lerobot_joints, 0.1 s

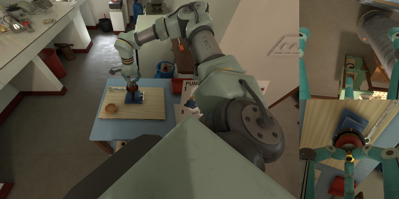R joints 103 44 -123 92 -103 78 -113, 529 -301 165, 0 0 -100, 70 -72 0, 13, tips 0 -14 132, 13 6 133, -12 7 133. L joints 126 47 -101 109 -102 120 -68, 421 231 428, 0 0 -100, 0 -100 0, 142, tips 0 82 147, 71 -41 147, -71 -41 147. Torso joints 498. Base. Head -41 53. Camera 83 -49 665, 45 -40 -80, -66 -75 0
{"right_j1.pos": 103.3, "right_j2.pos": 44.3, "right_j3.pos": -123.0, "right_j4.pos": 92.1, "right_j5.pos": -103.1, "right_j6.pos": 78.1, "right_j7.pos": -113.1, "right_grip.pos": 9, "right_thumb_x.pos": 0.0, "right_thumb_y.pos": -14.4, "right_thumb_z.pos": 132.1, "right_index_x.pos": 12.9, "right_index_y.pos": 6.4, "right_index_z.pos": 132.6, "right_middle_x.pos": -12.4, "right_middle_y.pos": 7.2, "right_middle_z.pos": 133.0, "left_j1.pos": 126.1, "left_j2.pos": 46.5, "left_j3.pos": -100.7, "left_j4.pos": 109.4, "left_j5.pos": -102.3, "left_j6.pos": 119.6, "left_j7.pos": -68.2, "left_grip.pos": 100, "left_thumb_x.pos": 0.0, "left_thumb_y.pos": 82.0, "left_thumb_z.pos": 146.6, "left_index_x.pos": 71.1, "left_index_y.pos": -41.0, "left_index_z.pos": 146.5, "left_middle_x.pos": -71.1, "left_middle_y.pos": -41.0, "left_middle_z.pos": 146.5, "t1.pos": 497.7, "forward.pos": 0.0, "left.pos": 0.0, "turn_left.pos": 0.0, "pan.pos": -41.3, "tilt.pos": 52.6}

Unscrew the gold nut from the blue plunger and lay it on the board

{"right_j1.pos": 105.2, "right_j2.pos": 45.0, "right_j3.pos": -123.0, "right_j4.pos": 94.1, "right_j5.pos": -103.2, "right_j6.pos": 79.4, "right_j7.pos": -112.6, "right_grip.pos": 0, "right_thumb_x.pos": 0.0, "right_thumb_y.pos": -11.3, "right_thumb_z.pos": 130.6, "right_index_x.pos": 7.2, "right_index_y.pos": 3.7, "right_index_z.pos": 129.0, "right_middle_x.pos": -6.6, "right_middle_y.pos": 4.6, "right_middle_z.pos": 129.7, "left_j1.pos": 126.1, "left_j2.pos": 46.5, "left_j3.pos": -100.6, "left_j4.pos": 109.4, "left_j5.pos": -102.3, "left_j6.pos": 119.6, "left_j7.pos": -68.2, "left_grip.pos": 100, "left_thumb_x.pos": 0.0, "left_thumb_y.pos": 82.0, "left_thumb_z.pos": 146.6, "left_index_x.pos": 71.1, "left_index_y.pos": -41.0, "left_index_z.pos": 146.5, "left_middle_x.pos": -71.1, "left_middle_y.pos": -41.0, "left_middle_z.pos": 146.5, "t1.pos": 497.7, "forward.pos": 0.0, "left.pos": -0.3, "turn_left.pos": 0.0, "pan.pos": -41.2, "tilt.pos": 52.6}
